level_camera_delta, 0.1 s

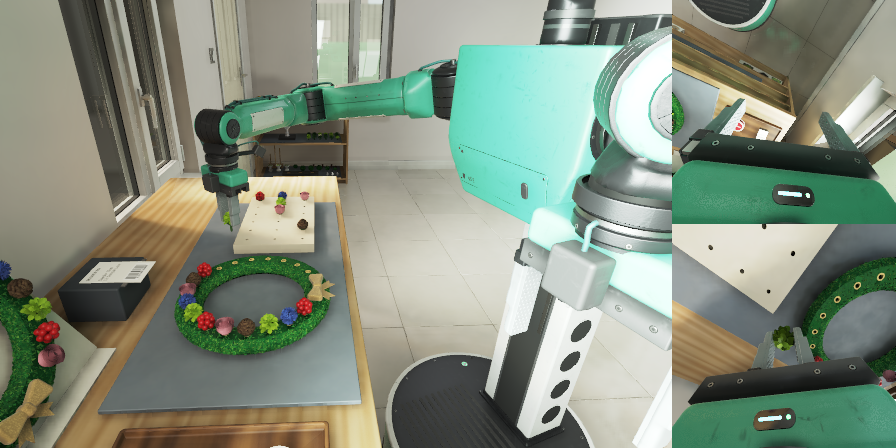R -244 367 802, 1 100 0, 77 0 -64, 28. L 193 232 225, 0 100 0, 35 0 -94, 110. Base. Camera 485, 0 43 90, 100 -1 0

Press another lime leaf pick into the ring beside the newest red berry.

R497500454500500501473 L500500500 B500500500
